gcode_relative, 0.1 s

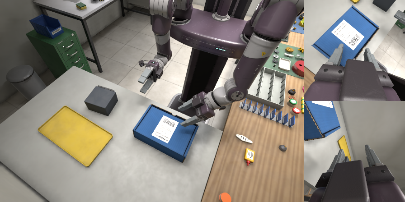R 445 -176 161, 99 1 -10, 10 0 99, 66. L 484 46 131, 34 -58 -74, -86 -51 0, 66. Base. Camera 857 102 710, -52 -29 -80, -49 87 0

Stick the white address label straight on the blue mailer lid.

T2 G91 G1 X-5.2 Y17.6 Z9.8
